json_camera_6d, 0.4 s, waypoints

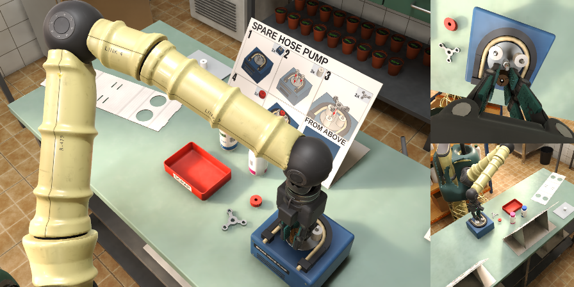R 169 186 933, 6 67 74, 70 50 -51, 20. Camera 956, -5 -67 -74
{"arm": {"position": [0.169, 0.186, 0.933], "rotation": [0.712, -0.546, 0.442, 0.700, 0.501, -0.509], "gripper": 0.020}}

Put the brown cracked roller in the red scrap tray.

{"arm": {"position": [0.167, 0.161, 0.905], "rotation": [0.712, -0.546, 0.441, 0.700, 0.501, -0.510], "gripper": 0.016}}
